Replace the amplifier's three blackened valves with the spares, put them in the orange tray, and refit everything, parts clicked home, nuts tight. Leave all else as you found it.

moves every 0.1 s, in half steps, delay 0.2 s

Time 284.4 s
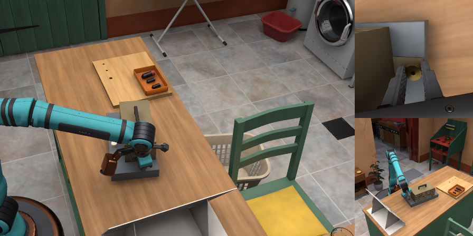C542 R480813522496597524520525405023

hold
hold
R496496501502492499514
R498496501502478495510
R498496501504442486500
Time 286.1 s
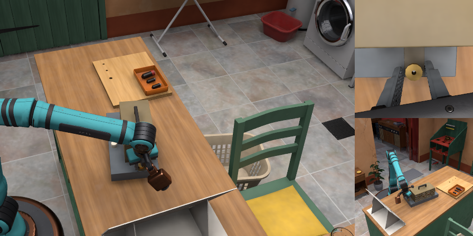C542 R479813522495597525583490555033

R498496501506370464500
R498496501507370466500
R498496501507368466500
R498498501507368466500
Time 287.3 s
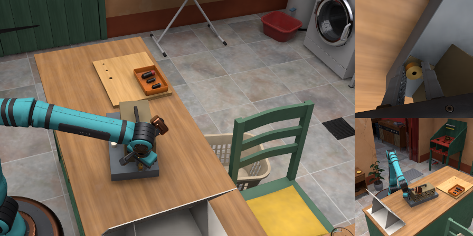C542 R480813522496597525420482558023

R496496499495622534494
R496496499495630535500
R496496501494632536500
R496498501494632536500
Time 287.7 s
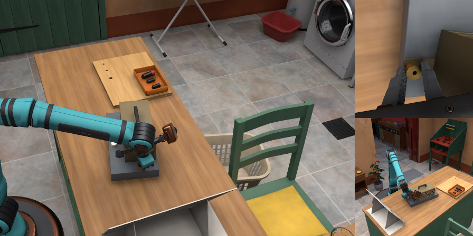C542 R480813522496597526468475591024

R496498501494632536500
R496498499494632536500
R496498499493632534500
R496498499493632534500
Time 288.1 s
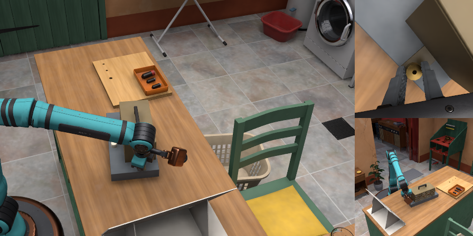C542 R479813522496596526555480581023

R496498499493632534500
R496498499494630536500
R496498499494630536500
R496498499494630538500
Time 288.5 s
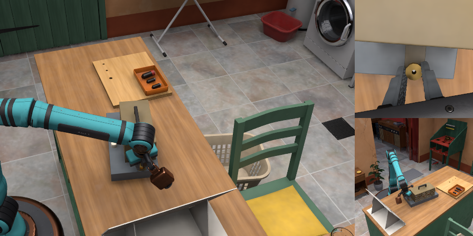C542 R479813522497596526596496527022

R496498499494632538500
R496498499495630540500
R496496501494630538500
R496496501496630537500
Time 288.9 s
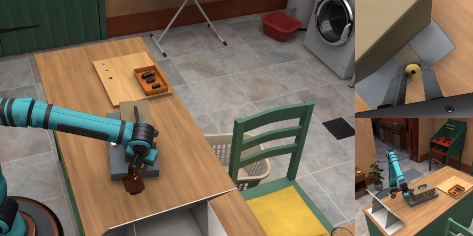C542 R479813522498597525587515452023

R496496501497618533500
R496496501500580523500
hold
R496496501502512506500
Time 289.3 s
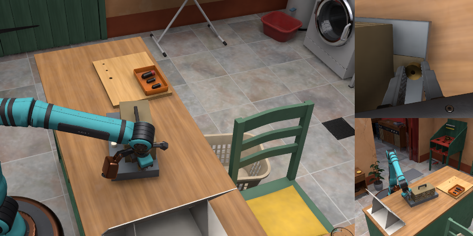C542 R479813522497597524523525406023

hold
hold
R496496501501492497515
R496496501502478495510
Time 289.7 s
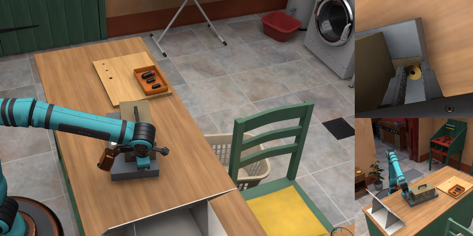C542 R479813522496597525518525405023

R496496501504444486500
R497498499505408477500
R499498498506382468500
R498498501507372466500
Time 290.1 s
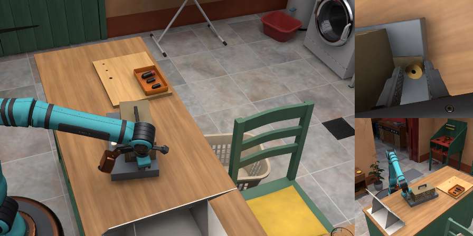C542 R479813522495597525537525410033

R498498501506368464500
R498498501505368465500
R498498501505368465500
R498498501506370464500
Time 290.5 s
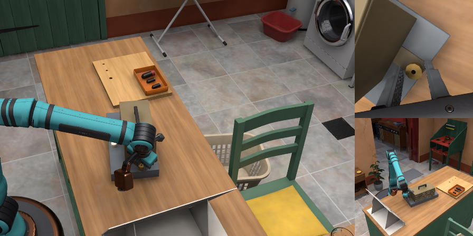C542 R479813522495597526595513471033

R498498501506370464500
R497498499506370464500
R497498499506370464500
R497496499506368464500
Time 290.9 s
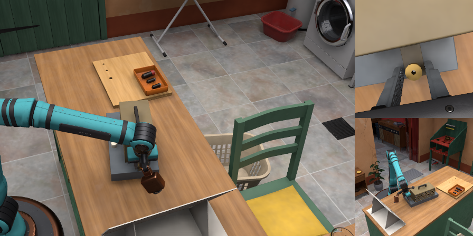C542 R480813522495597525593495538033

R498496501506368464500
R498496501506368464500
R498498501507370466500
R496498501507370466500
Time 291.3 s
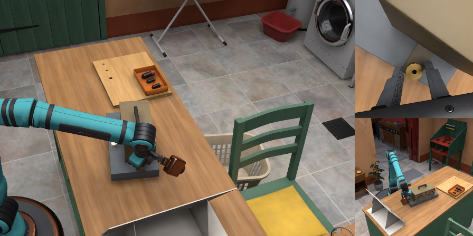C542 R480813522496597525527477594033

R496498501507370466500
R496496501507368466500
R497496499506378468500
R497496499505410477500
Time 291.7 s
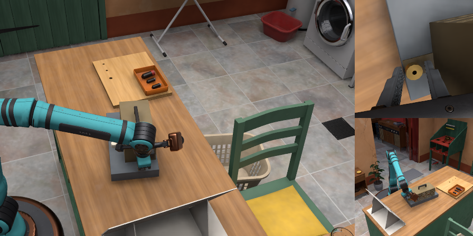C542 R480813522496597525459475588033

R497498499504450486485
R496498501501492497500
R496498501500526506500
R496498501498568518500
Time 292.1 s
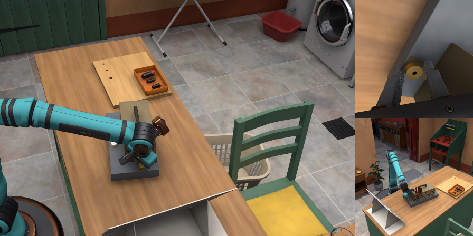C542 R480813522496597525419482556024

R496498501497602527500
R498496501495622534494
R498496501495630535500
R498496501495632535500
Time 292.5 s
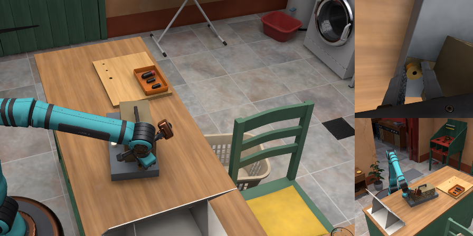C542 R480813522496597525459475588023

R498496501493632534500
R498496501493632534500
R498498501493630534500
R498498501493630534500
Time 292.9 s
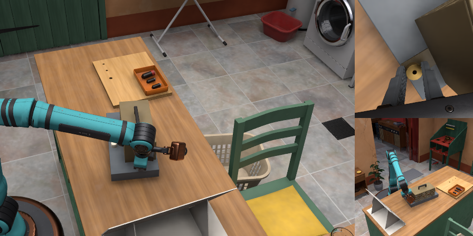C542 R480813522496597526538478590023

R498498501493630534500
R498498501493632534500
R496496501493632534500
R496496501493632534500
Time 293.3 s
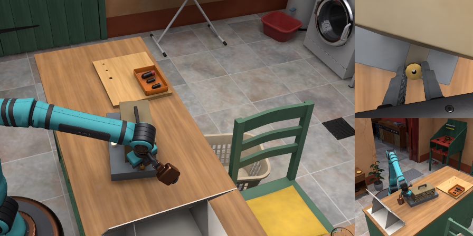C542 R480813522496597526593494537022

R496496501494630536500
R496496501496630537500
R496498501496630537500
R496498499496632537500
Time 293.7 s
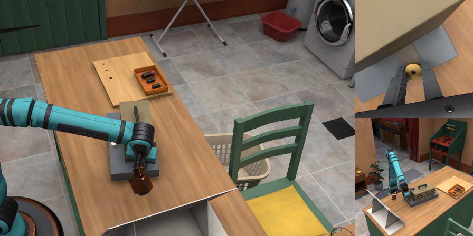C542 R480813522497597525595510470023

R496498501496632537500
R496498501497618535500
R496498501500580523500
hold
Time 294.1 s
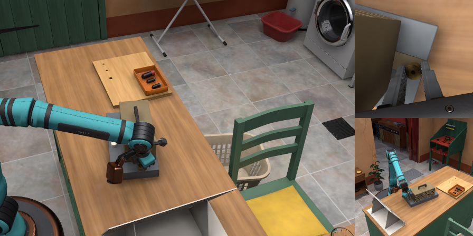C542 R480813522497597524535524409023

hold
hold
hold
R496498501502492499515
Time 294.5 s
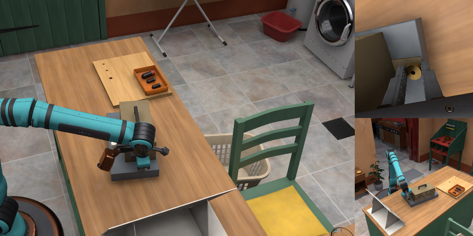C542 R479813522496597525518525405023

R496498501502478495510
R498498501504444486500
R498498501504408475500
R498498501506382468500
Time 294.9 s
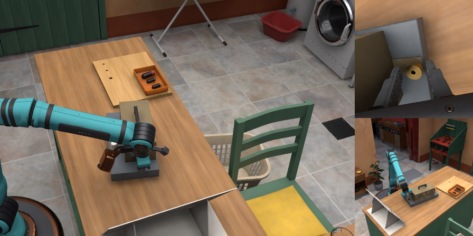C542 R479813522496597525530526408033

R498498501505372466500
R497498499505370465500
R497498499505368465500
R496496501506368464500
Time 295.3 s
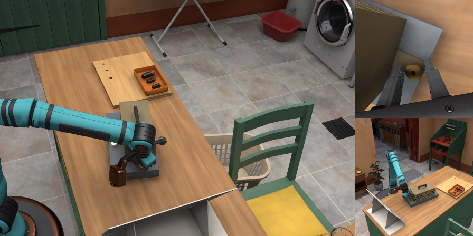C542 R479813522495597526587517453033

R496496501506368464500
R496496501506370464500
R496498501506370464500
R496498501506370464500
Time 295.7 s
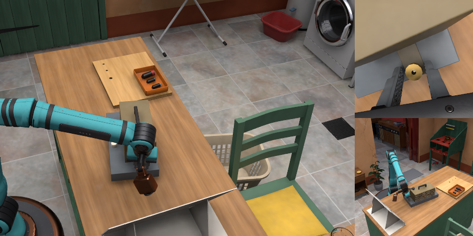C542 R479813522495597526598500519033

R496498499506368464500
R497496499506368464500
R497496499506370464500
R498496501507370466500
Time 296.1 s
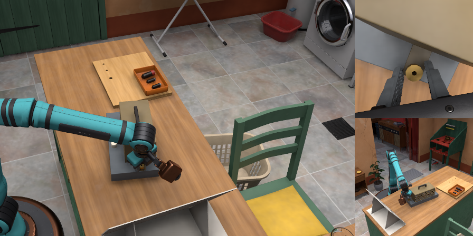C542 R479813522495597525555481582033

R498496501507370466500
R497496499507368466500
R497496499506368464500
R497498499505378466500
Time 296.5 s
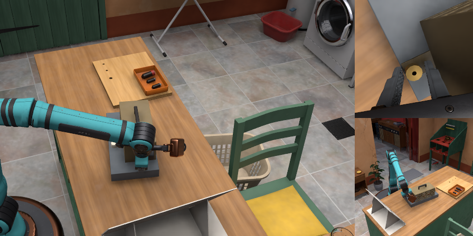C542 R479813522495597525478474594033

R496498501504410475500
R496498501502450489485
R496498501502492499500
R498498501501526508500
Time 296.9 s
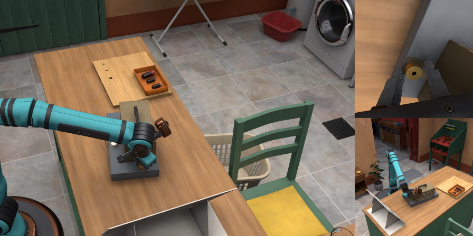C542 R479813522496597525421482559033

R496496501498568518500
R496496501497602527500
R496498501495624534494
R496498501495632535500
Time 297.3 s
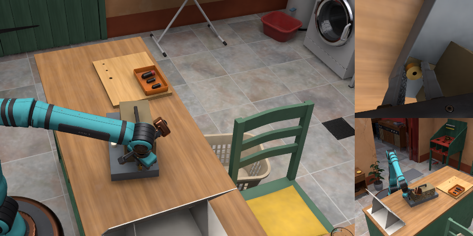C542 R479813522496597525435478572023

R496498501494632536500
R496496501494634536500
R498496501494634536500
R498498501493634534500
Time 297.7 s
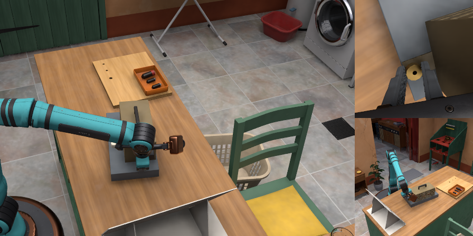C542 R479813522496597526507475596024

R498498501493632534500
R498498501493630534500
R498498501494630536500
R498496501494632536500
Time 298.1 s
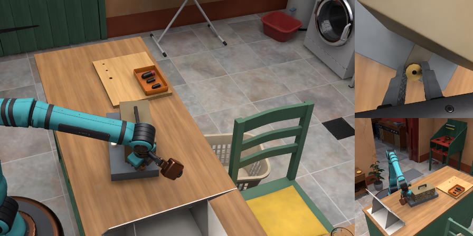C542 R479813522496597526578487562023

R498498501494632536500
R498496501494632536500
R498498501494630536500
R498498501494630538500
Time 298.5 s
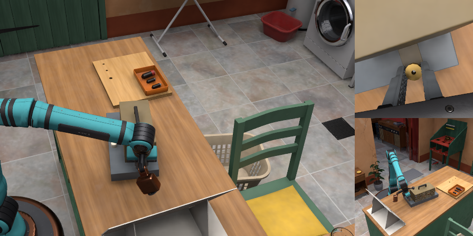C542 R479813522497597526599506489023

R498498501496630537500
R498498501496632537500
R496498501497618533500
R496498501499580522500
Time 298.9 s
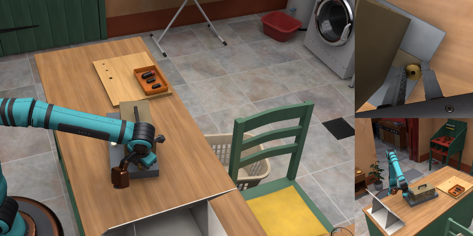C542 R480813522497597525560522423023

hold
R496498501501512504500
hold
hold
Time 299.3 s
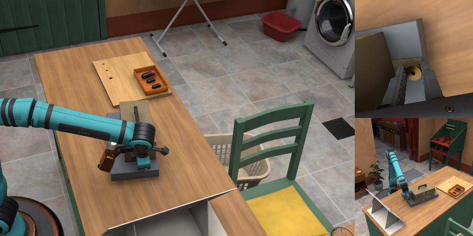C542 R480813522496597525518525405023

R498498501502492499515
R498498501502478495510
R498498501504444486500
R497498499504408475500
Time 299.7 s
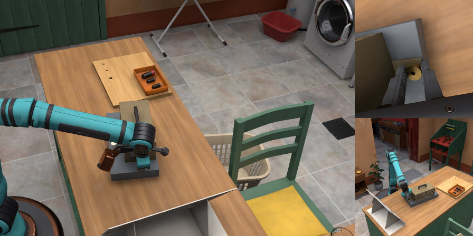C542 R480813522496597525520525405034

R496498499506382468500
R496496499505372466500
R496496501505368466500
R496496501505368465500
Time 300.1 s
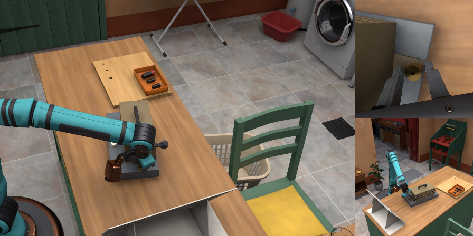C542 R479814522496597526568522430033

R496498501506368464500
R496496501506370464500
R498496501506370464500
R497496499506370464500
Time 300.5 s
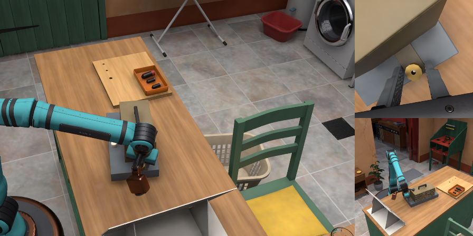C542 R479814522495597526600505500033

R497498499506368464500
R497498499506368464500
R498498501506370464500
R498496501506370464500
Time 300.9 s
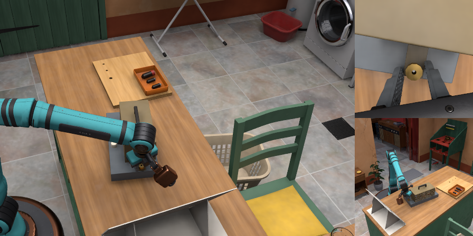C542 R479813522495597525570485570033

R498496501507370466500
R497496499507368466500
R497496499507368466500
R498498501507370466500
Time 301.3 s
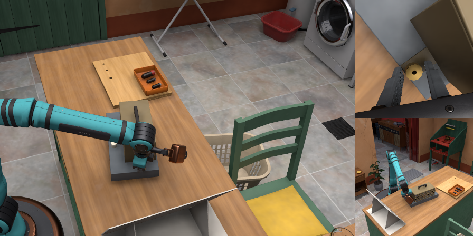C542 R479813522495597525498475597033

R496498501506378468500
R496498501504410475500
R496498499504450486485
R496496499501492497500
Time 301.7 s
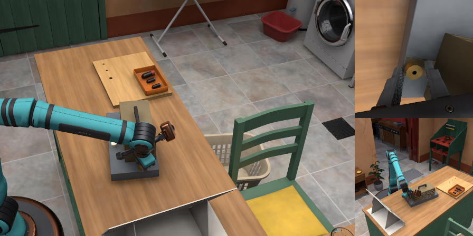C542 R479813522496597525424481562033

R498498501501526508500
R496498501498568518500
R498498501497602527500
R498498501495624534494
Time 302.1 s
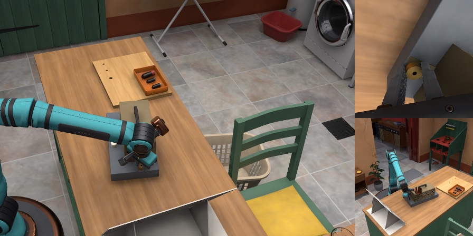C542 R479813522496597525429479567023

R498498501495630535500
R498498501495630535500
R498496501493630534500
R498496501493632534500
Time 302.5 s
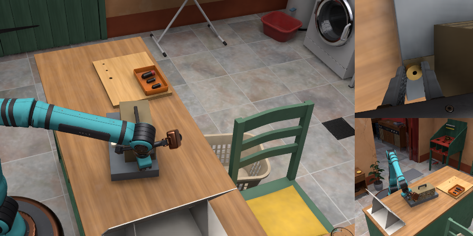C542 R479813522495596526498474596024

R498496501493632534500
R500496500493632534500
R500496500493630534500
R500496500493630534500
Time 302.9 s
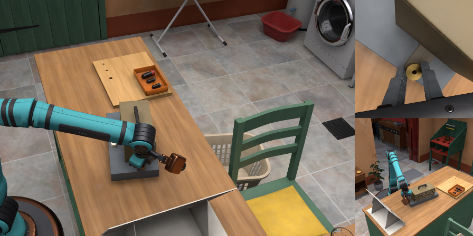C542 R479813522496596526571484569023

R498496501493630534500
R498496501493632534500
R498496501494632536500
R498496501494632538500
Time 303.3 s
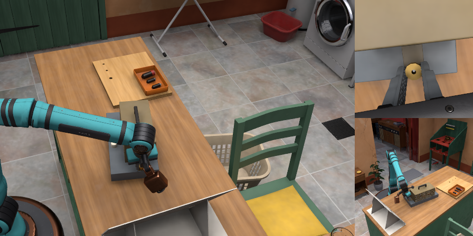C542 R479814522497597526600503499023

R498496501494630538500
R498496501496630537500
R498496501495630535500
R498498501497618533500
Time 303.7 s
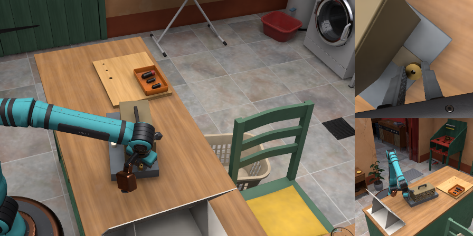C542 R479813522496597524568520429023

R498498501499580522500
hold
R498496501501512504500
hold
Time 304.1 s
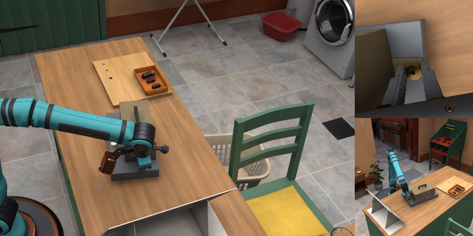C542 R479813522496597525521525405023

hold
R498496501501494497515
R498496501502480495510
R497498499504444486500
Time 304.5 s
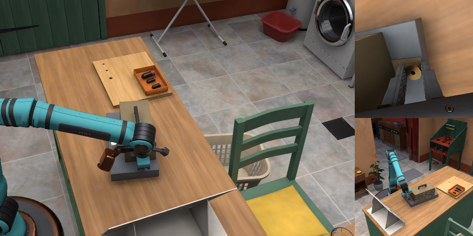C542 R480813522496597525519525405036

R497498499504406475500
R498500501506380468500
R496498501505372465500
R496498501505370465500
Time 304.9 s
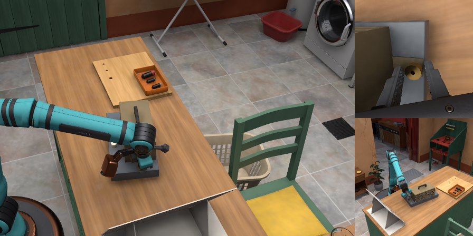C542 R480813522495597526553524418033

R496498499506370464500
R496498499506368464500
R497498499506368464500
R498498501505368465500
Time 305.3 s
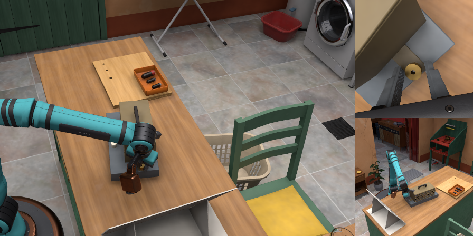C542 R479814522495597526599507490033

R498498501505370465500
R498498501506370464500
R496496501506370464500
R496496501507370466500
